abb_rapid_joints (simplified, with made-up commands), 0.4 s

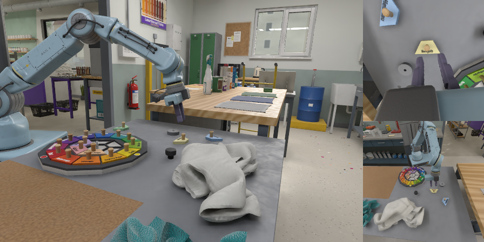R joints -11 45 -20 75 0 55 -10, 721 -15 93, 26 -7 -96, -25 -97 0, 26. Torso joints 440. Base. Camera 734 -825 268, -2 97 -23, 100 3 3
MoveAbsJ [-10.7,44.9,-19.9,75.0,0.0,55.0,-10.2], v10, fine, tool0;
g_MoveTo 25.7;
Set_torso [439.6];
Set_base [0.0,0.0,0.0];

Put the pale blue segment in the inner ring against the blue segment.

MoveAbsJ [-8.7,56.8,-17.7,51.7,-3.6,66.1,-14.7], v300, fine, tool0;
